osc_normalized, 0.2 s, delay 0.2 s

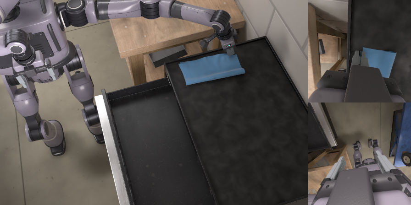R 336 63 1140, 0 0 -100, 0 -100 0, 94. L 319 817 981, 3 31 -95, 99 -10 0, 6. Camera 1153 313 2187, -50 10 -86, 27 96 -5

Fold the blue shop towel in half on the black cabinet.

[0.000, 0.000, 0.000, 0.000, 0.000, 0.000, -1.00, 0.014, 0.005, 0.034, 0.021, -0.007, -0.020, 1.00]
